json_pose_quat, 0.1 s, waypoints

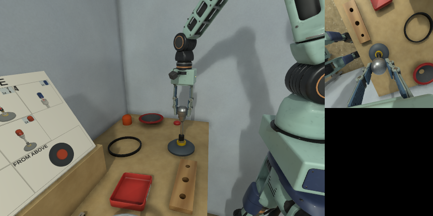R 398 -152 201, 0 0 -100, 99 -12 0, 46. Base. Camera 315 494 455, 25 -90 -35, -97 -26 -1
{"arm": {"position": [0.398, -0.152, 0.201], "rotation": [0.000, 0.747, 0.664, -0.001], "gripper": 0.046}, "base": [0.000, 0.000, 0.000]}

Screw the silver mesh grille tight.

{"arm": {"position": [0.398, -0.151, 0.201], "rotation": [0.003, 0.926, 0.378, 0.003], "gripper": 0.038}}
